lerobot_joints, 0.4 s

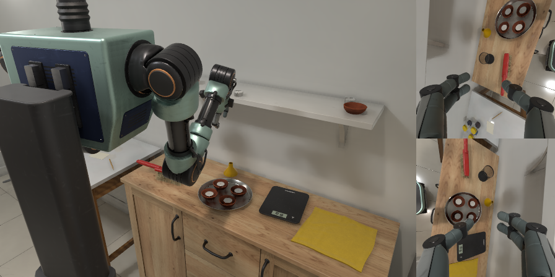R joints 13 -10 124 5 -108 -1, 520 -158 402, 49 25 -84, 86 0 50, 41, tips 0 -30 146, 12 29 146, -12 28 147. L joints 17 -5 121 8 -109 2, 538 169 413, 49 -20 -85, -87 0 -50, 56, tips 0 37 145, 12 -35 147, -12 -35 147. Torso joints 940. Base. Camera -486 -589 834, 82 39 -43, 42 -91 -2
{"right_j1.pos": 13.1, "right_j2.pos": -9.7, "right_j3.pos": 124.4, "right_j4.pos": 5.2, "right_j5.pos": -107.8, "right_j6.pos": -1.2, "right_grip.pos": 32, "right_thumb_x.pos": 0.0, "right_thumb_y.pos": -29.8, "right_thumb_z.pos": 145.6, "right_index_x.pos": 11.5, "right_index_y.pos": 28.6, "right_index_z.pos": 146.5, "right_middle_x.pos": -11.5, "right_middle_y.pos": 28.0, "right_middle_z.pos": 146.9, "left_j1.pos": 17.4, "left_j2.pos": -4.5, "left_j3.pos": 121.4, "left_j4.pos": 8.0, "left_j5.pos": -108.8, "left_j6.pos": 1.7, "left_grip.pos": 44, "left_thumb_x.pos": 0.0, "left_thumb_y.pos": 37.4, "left_thumb_z.pos": 145.4, "left_index_x.pos": 11.5, "left_index_y.pos": -35.3, "left_index_z.pos": 146.7, "left_middle_x.pos": -11.5, "left_middle_y.pos": -35.3, "left_middle_z.pos": 146.7, "t1.pos": 939.8, "forward.pos": 0.0, "left.pos": 0.0, "turn_left.pos": 0.0}

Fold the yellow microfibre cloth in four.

{"right_j1.pos": 12.8, "right_j2.pos": -7.0, "right_j3.pos": 125.2, "right_j4.pos": 8.3, "right_j5.pos": -107.8, "right_j6.pos": 0.6, "right_grip.pos": 33, "right_thumb_x.pos": 0.0, "right_thumb_y.pos": -29.9, "right_thumb_z.pos": 145.5, "right_index_x.pos": 11.5, "right_index_y.pos": 28.5, "right_index_z.pos": 147.2, "right_middle_x.pos": -11.5, "right_middle_y.pos": 28.1, "right_middle_z.pos": 146.9, "left_j1.pos": 17.2, "left_j2.pos": -7.1, "left_j3.pos": 121.9, "left_j4.pos": 5.1, "left_j5.pos": -109.3, "left_j6.pos": 0.0, "left_grip.pos": 44, "left_thumb_x.pos": 0.0, "left_thumb_y.pos": 37.1, "left_thumb_z.pos": 145.4, "left_index_x.pos": 11.5, "left_index_y.pos": -35.7, "left_index_z.pos": 146.7, "left_middle_x.pos": -11.5, "left_middle_y.pos": -35.7, "left_middle_z.pos": 146.7, "t1.pos": 939.8, "forward.pos": -2.5, "left.pos": -22.2, "turn_left.pos": -0.9}
